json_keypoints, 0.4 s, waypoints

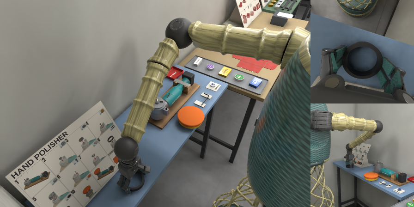R 542 232 14, 0 0 -100, 0 100 0, 91. Base. Camera 162 527 929, 44 -55 -71, -80 -59 -4
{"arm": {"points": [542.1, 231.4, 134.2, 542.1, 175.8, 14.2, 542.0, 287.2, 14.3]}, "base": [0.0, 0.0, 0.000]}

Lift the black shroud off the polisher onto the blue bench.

{"arm": {"points": [541.8, 230.8, 130.0, 542.0, 180.3, 9.9, 542.1, 281.9, 10.1]}}
